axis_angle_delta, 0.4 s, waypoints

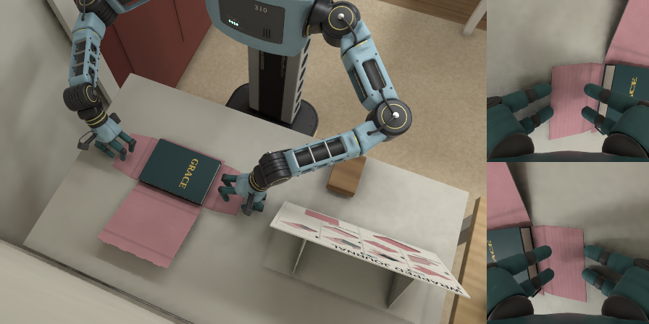R 557 -206 12, 20 45 -87, -2 -89 -46, 39, tips 19 -27 112, 19 27 112, -19 27 111, -19 -27 112. L 532 153 12, 26 -41 -87, 14 -88 46, 39, tips 19 27 112, 19 -28 112, -19 -27 112, -19 27 112. Base. Camera 852 379 1155, -35 -20 -92, -45 89 -3

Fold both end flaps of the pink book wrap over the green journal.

right position: 0.0 1.1 3.0; rotation: 0.99 -0.15 -0.02 0.3; gripper: 3.9; thumb: 0.0 0.0 0.0; index: 0.0 0.1 0.1; middle: 0.0 0.1 0.1; ring: 0.0 0.0 0.0
left position: 0.1 -1.1 3.1; rotation: -0.95 -0.32 0.02 0.6; gripper: 3.8; thumb: 0.0 0.0 0.0; index: 0.0 0.0 0.0; middle: 0.0 -0.1 0.0; ring: 0.0 0.0 0.0
base: 0.0 0.0 0.0
